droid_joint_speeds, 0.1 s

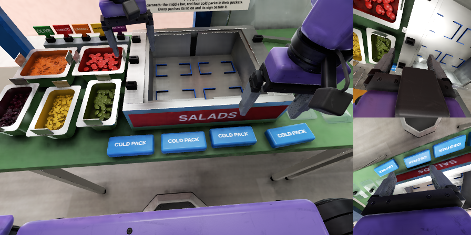R joints 153 63 71 130 90 128 -150, 296 -204 966, 0 0 -100, 15 99 0, 89. L joints 153 -2 25 75 19 -96 63, 529 83 957, 0 0 -100, 16 -99 0, 88. Torso joints 534. Base. Head -4 58. Camera 119 -5 1236, 53 -4 -85, -7 -100 0

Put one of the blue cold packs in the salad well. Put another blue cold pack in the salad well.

[-0.09, -0.02, 0.01, 0.03, 0.00, -0.11, 0.78, 0.00, 0.44, -0.04, -0.11, 0.56, 0.14, 0.26, 0.53, 0.10, 0.000, 0.000, 0.000, 0.00, 0.00, 0.00]
